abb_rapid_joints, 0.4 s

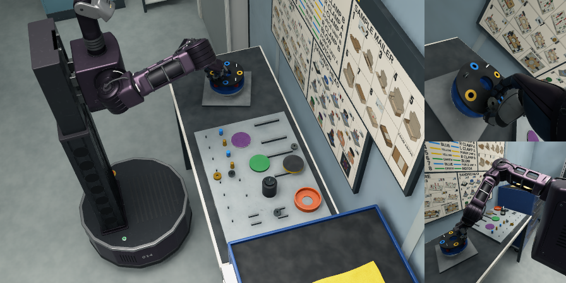R joints 109 3 -125 111 -120 69 -56, 464 57 119, 0 0 -100, 99 -11 0, 34, tips 12 16 104, 20 62 105, 5 62 105, -8 34 55, -18 33 50. Torso joints 591. Base. Camera 129 -1400 1577, 12 61 -78, 96 -28 -7
MoveAbsJ [109.0,3.5,-124.7,110.6,-119.9,69.0,-56.1], vmax, fine, tool0;
g_MoveTo 33.7;
Set_thumb [12.4,15.7,104.1];
Set_index [19.6,62.0,105.1];
Set_middle [5.1,62.1,104.7];
Set_ring [-8.2,34.3,54.9];
Set_little [-18.3,32.5,49.6];
Set_torso [590.7];
Set_base [0.0,0.0,0.0];

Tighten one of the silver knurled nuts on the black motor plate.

MoveAbsJ [107.2,16.7,-124.7,113.4,-130.8,43.4,-94.8], vmax, fine, tool0;
g_MoveTo 34.0;
Set_thumb [12.4,15.8,104.1];
Set_index [19.6,61.6,105.1];
Set_middle [5.1,62.1,104.6];
Set_ring [-8.2,34.3,55.1];
Set_little [-18.2,32.5,49.6];
Set_base [-0.2,-0.1,0.0];
